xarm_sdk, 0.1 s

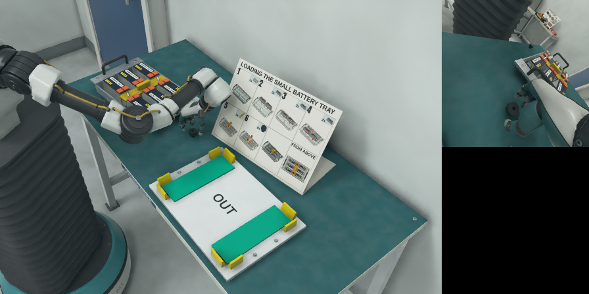R 352 -522 28, 0 0 -100, -1 100 0, 32, tips 15 15 124, 15 80 126, 6 44 74, -10 40 66, -22 39 60. Base. Camera -699 -1105 1104, 65 29 -70, 40 -92 -1
arm.set_servo_cartesian([352.3, -522.5, 28.4, -179.8, -0.1, -179.5])
arm.set_gripper_position(285)
arm.move_thumb(14.9, 14.6, 124.5)
arm.move_index(15.2, 79.9, 125.7)
arm.move_middle(6.3, 43.7, 74.3)
arm.move_ring(-9.8, 40.2, 66.0)
arm.move_little(-21.6, 38.8, 59.9)
base.move(0.0, 0.0, 0.0)

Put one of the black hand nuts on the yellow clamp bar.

arm.set_servo_cartesian([351.6, -522.3, 26.5, -179.7, -0.1, -179.5])
arm.set_gripper_position(222)
arm.move_thumb(14.9, 21.6, 123.5)
arm.move_index(15.2, 73.9, 124.7)
arm.move_middle(6.3, 43.7, 73.3)
arm.move_ring(-9.9, 40.4, 65.7)
arm.move_little(-21.4, 38.8, 60.0)
base.move(0.1, 0.0, 0.0)
